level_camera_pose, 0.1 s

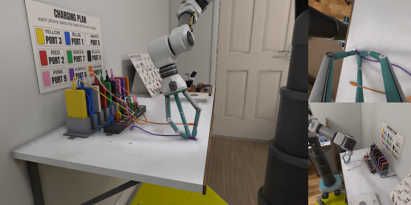R 109 272 622, 29 94 -18, -78 34 52, 10, tips 0 -18 199, 7 4 199, -7 4 199. Base. Camera 286, 0 25 97, 100 2 0
R527568405529594482422534552010t500500500i500500500m500500500 B500500500

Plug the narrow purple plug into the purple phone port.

R531568405530594484418534546011
